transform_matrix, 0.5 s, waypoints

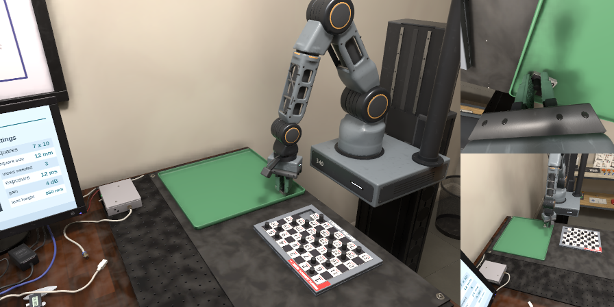R 344 -21 808, 1 0 -100, 57 -82 0, 16. Base. Camera 936 817 1441, -39 -80 -45, -89 46 -4
matrix: 0.823 0.567 0.008 0.344 0.567 -0.823 0.002 -0.021 0.008 0.003 -1.000 0.808; gripper: 0.016
base: 0.000 0.000 0.000

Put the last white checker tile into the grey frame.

matrix: 0.823 0.567 0.009 0.344 0.567 -0.823 0.002 -0.022 0.008 0.004 -1.000 0.827; gripper: 0.000
